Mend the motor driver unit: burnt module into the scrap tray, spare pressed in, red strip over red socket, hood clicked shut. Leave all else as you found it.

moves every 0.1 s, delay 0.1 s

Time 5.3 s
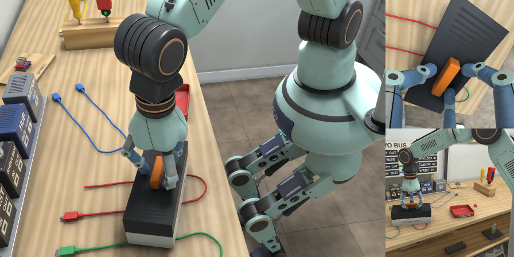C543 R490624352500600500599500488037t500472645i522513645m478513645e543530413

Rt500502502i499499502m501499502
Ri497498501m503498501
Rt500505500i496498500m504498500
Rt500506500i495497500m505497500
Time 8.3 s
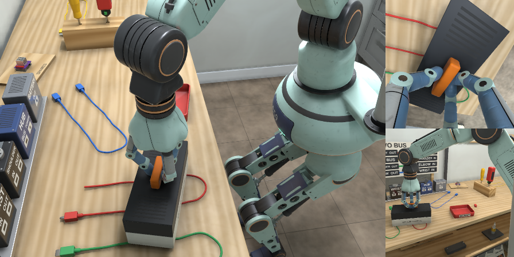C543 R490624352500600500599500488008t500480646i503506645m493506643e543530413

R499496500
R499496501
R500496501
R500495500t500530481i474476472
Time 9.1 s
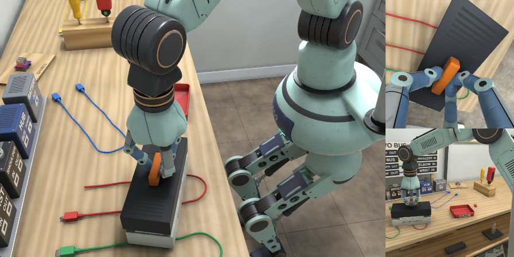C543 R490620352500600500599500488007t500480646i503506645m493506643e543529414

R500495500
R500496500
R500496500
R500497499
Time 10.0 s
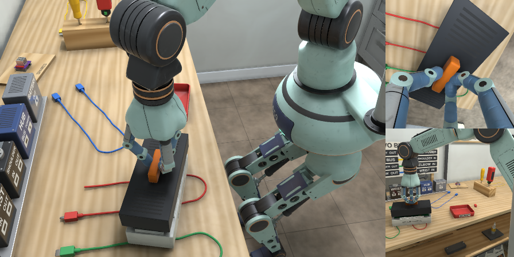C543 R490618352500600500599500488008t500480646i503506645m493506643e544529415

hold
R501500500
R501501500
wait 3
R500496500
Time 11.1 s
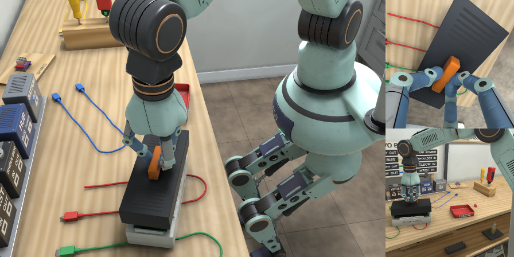C543 R490615352500600500599500488008t500480646i503506645m493506643e544528415

R500486501
R500489501
R500493500
R500496500
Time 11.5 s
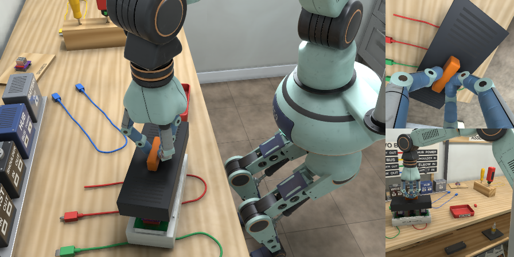C543 R490610352500600500599500488008t500480646i503506645m493506643e545527416

hold
hold
hold
R497500507500502500500
R493500515500504500500
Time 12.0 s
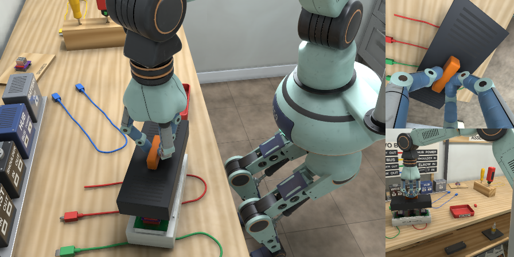C543 R490609352500600500599500488008t500480646i503506645m493506643e545527416

R490499522500505500500
R489499526500507500500
R488499529500508500500
R488499531500508500500
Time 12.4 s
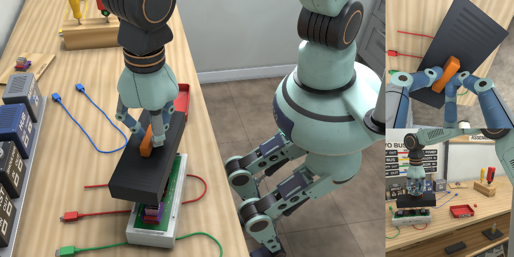C543 R486609361500600500598500480008t500480646i503506645m493506643e545525421

R488499532500508500500
R488500532501508500500
R488499532501508500500
R488498532500508500500
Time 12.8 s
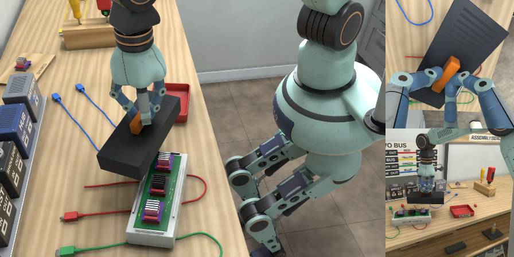C543 R481609374500600500595500468008t500480646i503506645m493506643e546522427

R488499532500507500500
R488500532501508500500
R488500532501508500500
R488499532500508501500
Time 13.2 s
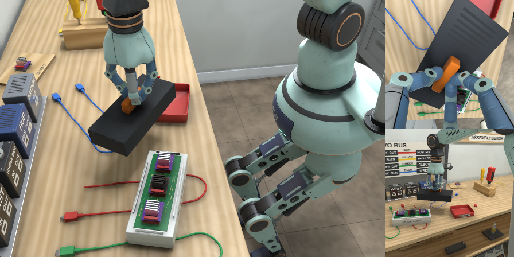C543 R475609388501600500590499457008t500480646i503506645m493506643e546521432

R489499532500508501500
R490500532501508500500
R491502532501509500500
R492502533501510500500
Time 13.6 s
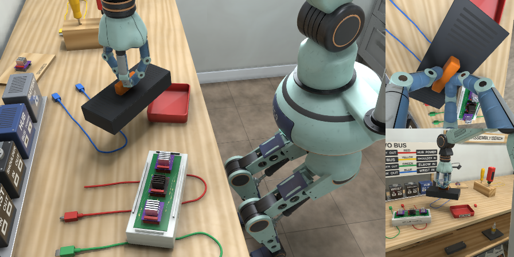C543 R470609403500600500584500446008t500480646i503506645m493506643e546520437

R494502534500510500500
R495502534500510500500
R496503535501510500500
R497504534501510500500
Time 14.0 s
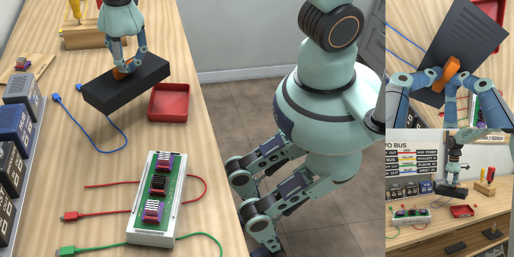C543 R468610417500600499575499434008t500480646i502506645m493506643e546519441

R497505534500510500500
R496504533500510500500
R495503532501510500500
R495503533501510500500
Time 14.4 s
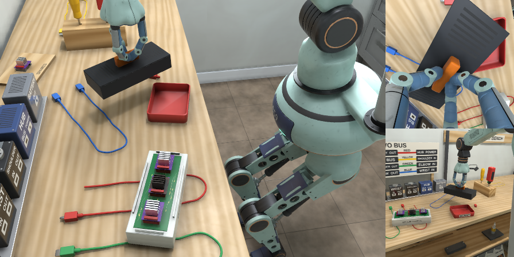C543 R466612432501600499564499423008t500480646i502506645m493506643e546519445

R496504534501510500500
R496504534500510500500
R496503533500510501500
R496503534501510501500
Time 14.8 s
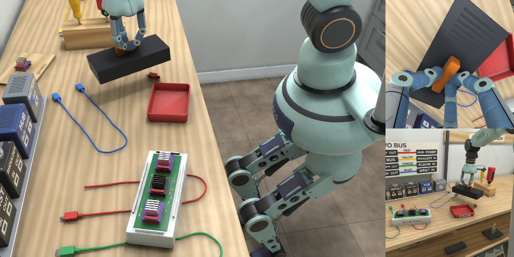C543 R464614447501600499552499415008t500480646i502506645m493506643e545519448

R496503533501510500500
R495503532500510500500
R495504532500510500500
R495506532501510500500
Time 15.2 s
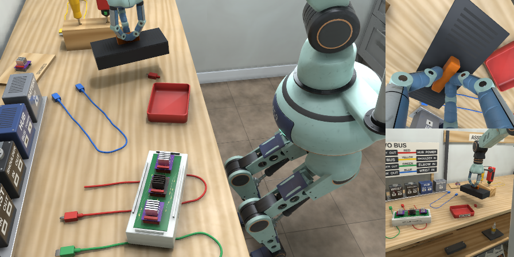C543 R462615461500600499538499407008t500480646i502506645m493506643e542520452

R495510531501509500500
R495516528501508500500
R498521519501506500500
R500524508
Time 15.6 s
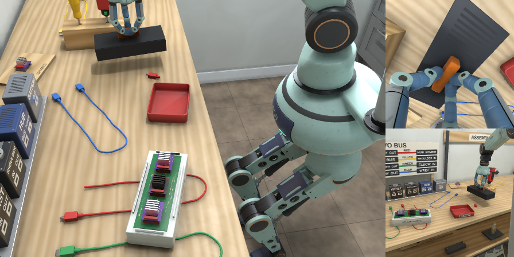C543 R460620475500600500525500403008t500480646i502506645m493506643e538523457

R501521502
R500516500
R500508500
hold
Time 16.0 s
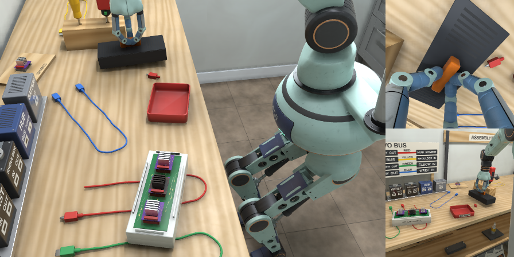C543 R460629477501600500523500403008t500480646i502506645m493506643e534526458

hold
hold
R500501500
R500502500
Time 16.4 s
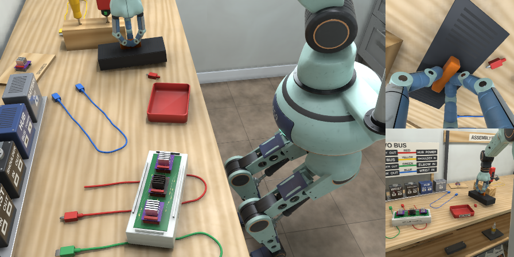C543 R460630477500600500523500403008t500480646i502506645m493506643e534526458

R500503500
R500504500
R500504501
R500503501
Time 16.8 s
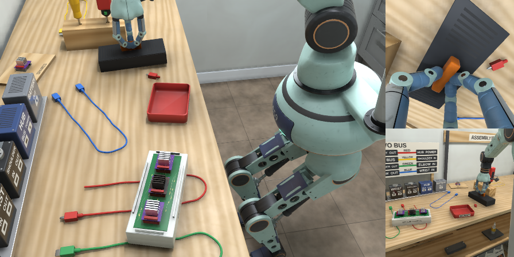C543 R460632477501600500523500403008t500480646i502506645m493506643e533526458

R500503500
R500502500
R500501500
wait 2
R500501500t500516492i483488487m515490489
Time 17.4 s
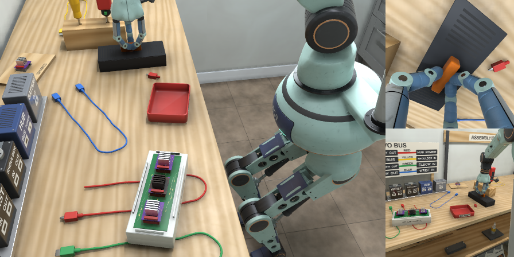C543 R460633477500600500523500403008t500480646i503506645m493506643e533527458

Rt500500499i499500500m501500500
Rt500498500i502501500m498501500
Rt500496500i503502500m497502500
Rt500490500i514506500m490505501
Rt500482500i524510500m484508502
Rt500489501i523509501m484507503
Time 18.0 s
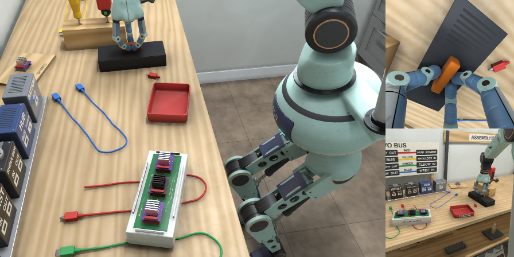C543 R460633477500600500523500403018t500475646i507509645m489509644e533527458

Rt500498501i514505501m489505502
hold
Rt500503500m497501500
Rm498501500
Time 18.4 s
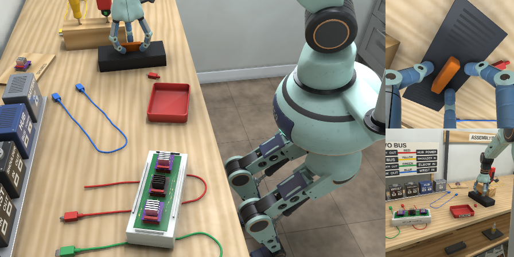C543 R460633477500600500523500403049t500466647i528517646m473516647e533527458

hold
hold
R500494500t500490500i509505500m491505500
R500486500
R500478500499502500500
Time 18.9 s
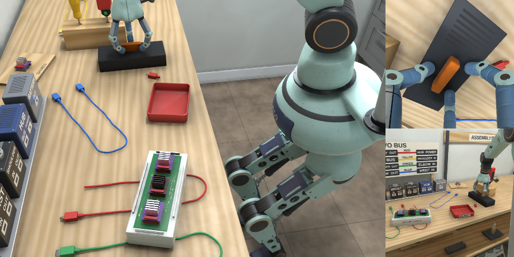C543 R460632477500600500523500403054t500465647i530518646m470517647e533527458

R500474499499504500500
R499471499500508500500
R498471499500511500500
R498473499500512500500
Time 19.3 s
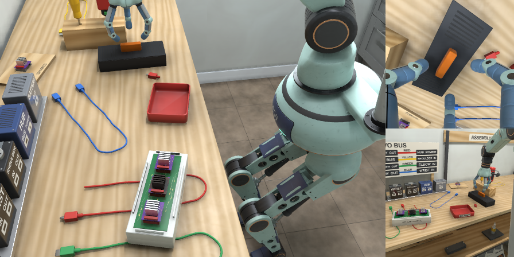C543 R460621477500600500516500401070t500457647i537522646m463521647e537524457

R498476500500513500500
R498481500500511500500
R499486501500507500500
R499492501500504499500
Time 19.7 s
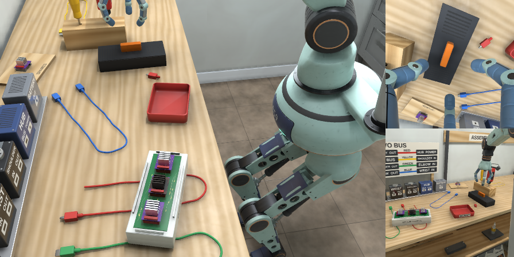C543 R459610477500600500498500400070t500457647i537522646m463521647e540522457

hold
R500501500500500500500
hold
hold
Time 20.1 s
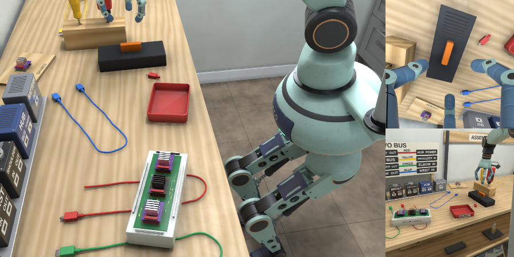C543 R459609477500600500494500400070t500457647i537522646m463521647e540522457

R504499489500503500500
R508499478500507500500
R510499467500510500500
R512499460500512500500
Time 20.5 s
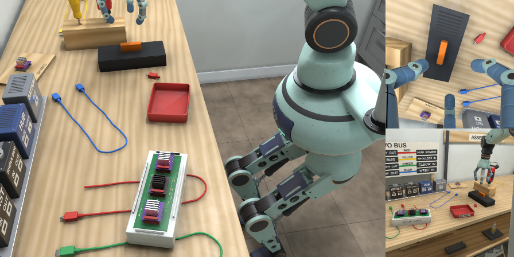C543 R460608473500600500489500401070t500457647i537522646m463521647e542521455

R514500455500513500500
R515499452499514500500
R515498451499514500500
R515498452499514499500
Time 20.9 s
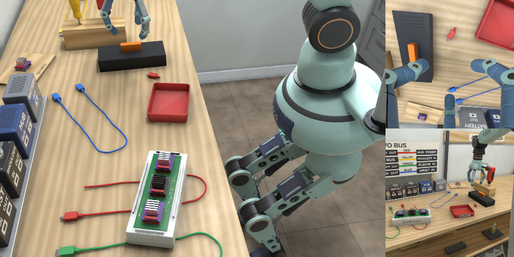C543 R466608453500600500470500405070t500457647i537522646m463521647e549517450

R514499453499514499500
R514500453499515500500
R514499454500515500500
R516499454499514500500
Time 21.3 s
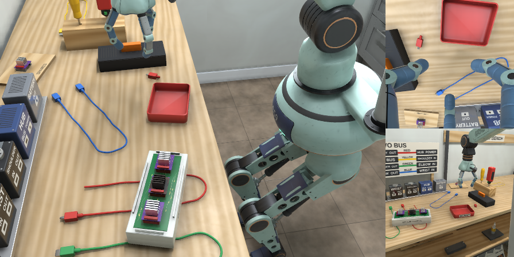C543 R473607433500600500450500413070t500457647i537522646m463521647e554515446

R517500455499514500500
R519500455499515499500
R521500457499515499500
R523500457499515500500
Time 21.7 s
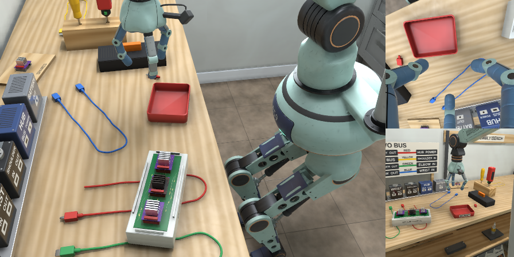C543 R480607413500600501432500426070t500457647i537522646m463521647e556514442

R525500458499514500500
R526500458499515500500
R526500459499515500500
R528501458499515499500
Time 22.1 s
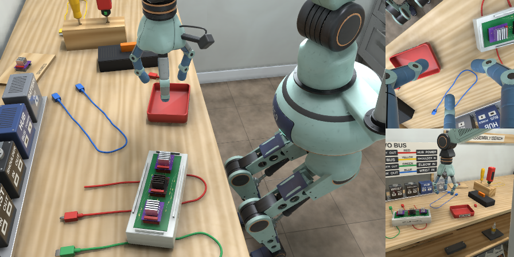C543 R491607394499600500418500443070t500457647i537522646m463521647e559514439

R530502461499515499500
R531502463499515499500
R531502464499514499500
R532502464500515500500
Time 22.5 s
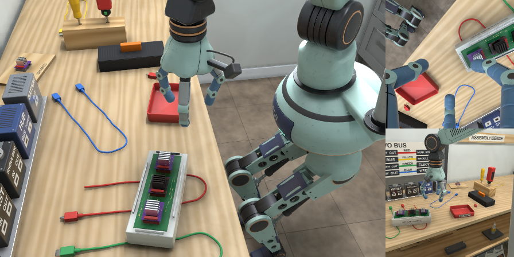C543 R504608377500600500407500464070t500457647i537522646m463521647e560514436

R532502464500515500500
R533502464499515499500
R532502466499515499500
R531502467499514500500
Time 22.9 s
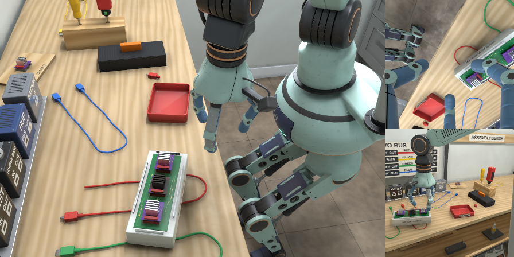C543 R518609361500600501401500485070t500457647i537522646m463521647e560515430

R529501468499513500500
R526501471499512499500
R521501476499510499500
R516501482499507500500
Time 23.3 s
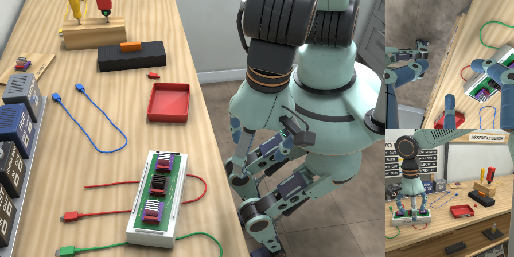C543 R531609347500600500400500506070t500457647i537522646m463521647e561517423

R509500491500504500500
hold
R500500500
hold
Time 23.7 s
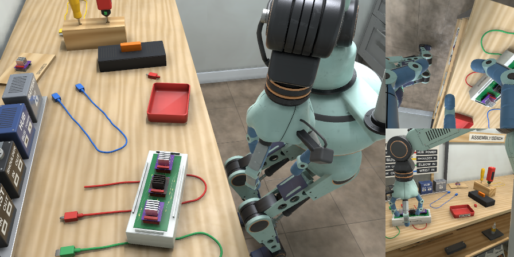C543 R535609342500600500401500513070t500457647i537522646m463521647e562518420

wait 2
R499501500e499495498
Re499491497
Re499488496
R500501500e498487495
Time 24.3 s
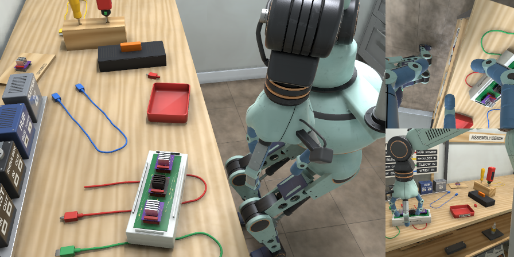C543 R535609342500600500401500512070t500457647i537522646m463521647e562516419

Re498485494
Re497484493
Re497483493
Re497483493
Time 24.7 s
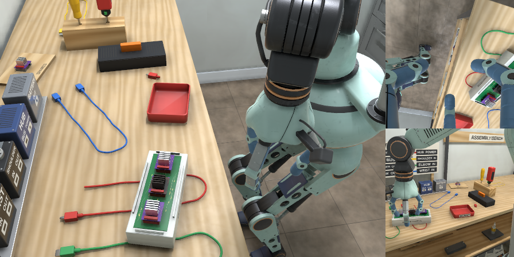C543 R535610342500600500401500512070t500457647i537522646m463521647e561510416

Re497484493
R500500500e498486494
R500499500e498489495
Re499492497
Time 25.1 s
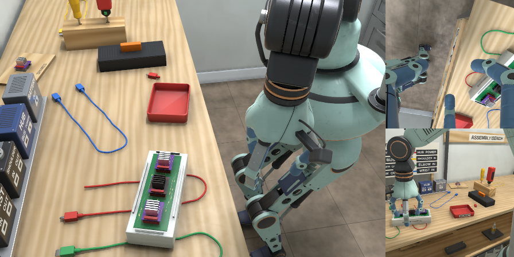C543 R535610342500600500401500512070t500457647i537522646m463521647e560503413

hold
hold
hold
hold
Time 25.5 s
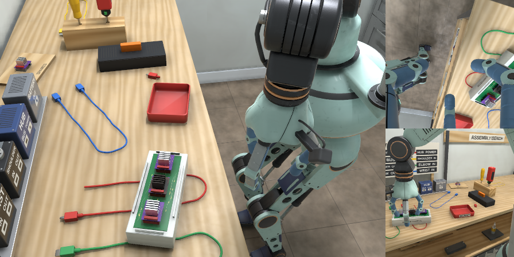C543 R535610342500600500401500512070t500457647i537522646m463521647e559501412

hold
hold
B502498500
B509492500
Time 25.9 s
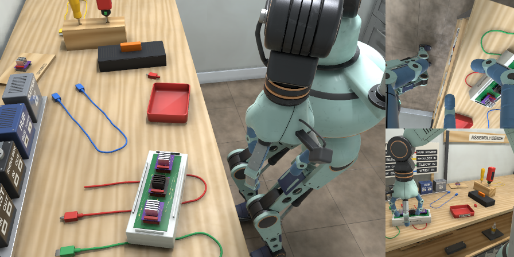C543 R535610342500600500401500512070t500457647i537522646m463521647e559501412

B517485500
B525478500
B530472500
B534469500
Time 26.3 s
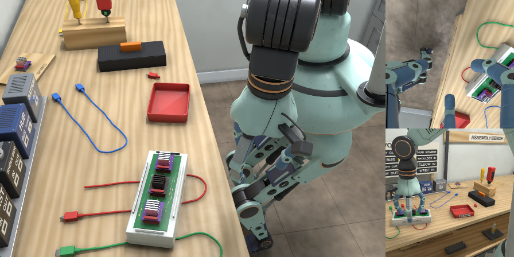C543 R528609347500600500401500512070t500457647i537522646m463521647e552501416

B535467499
B533469499
B530472500
R502500499 B526477500
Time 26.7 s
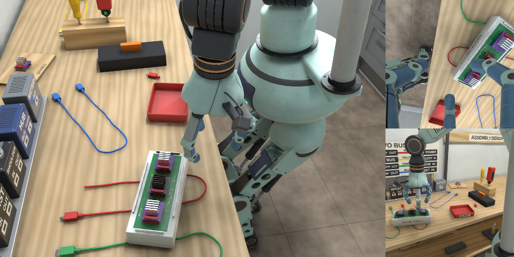C543 R510609358500600500401500513070t500457647i537522646m463521647e534501427

B518484500
B510491500
hold
hold
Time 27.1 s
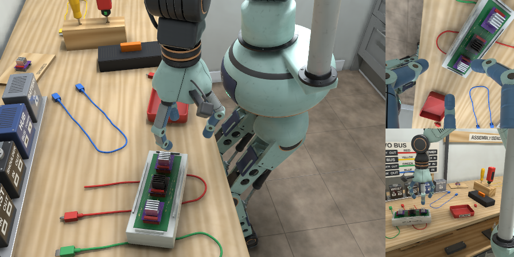C543 R500609364500600500401500513070t500457647i537522646m463521647e524501433

hold
hold
hold
hold
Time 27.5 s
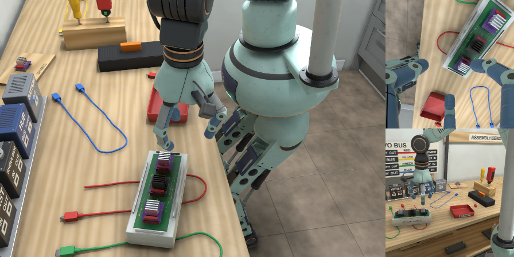C543 R500609363500600500401500513070t500457647i537522646m463521647e525501433

hold
R495502496t500501500i499499500m501499500
R489504492t500505499i495497499m506497499
R483507487t500501500i499499500m501500500
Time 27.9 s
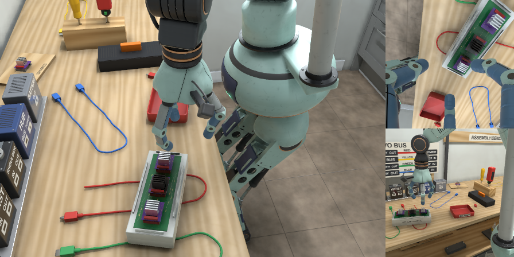C543 R499610363500600500401500513070t500457647i537522646m463521647e524502433

R479509484
R478510483
R481512485
R485518488m499500500
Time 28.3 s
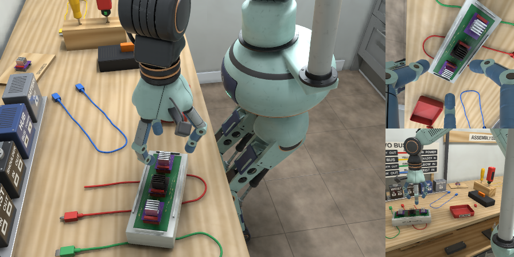C543 R491613357500600500401500513067t500458647i535521646m465521647e520507426

R489521491
R494518494
R498513498
R499507500
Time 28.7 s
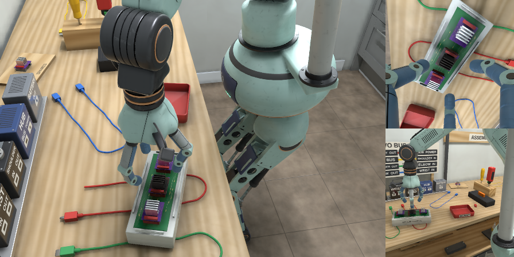C543 R486621352500600501401500513067t500458647i536521646m464521647e516513420

hold
hold
R500503499t500505500i496498500m504498500
R500507499t500508498i490494498m510494498
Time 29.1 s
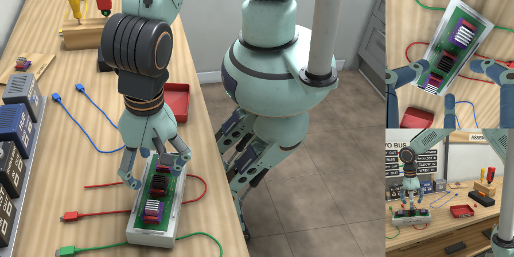C543 R486623352500600500401500513067t500458647i536521646m464521647e515514419

R500510499t500504500i497498500m504498500
R499511500t500510498i488493497m512493497
R499513500t500499501i503502501m498501501
R500513499i503502501m497502501
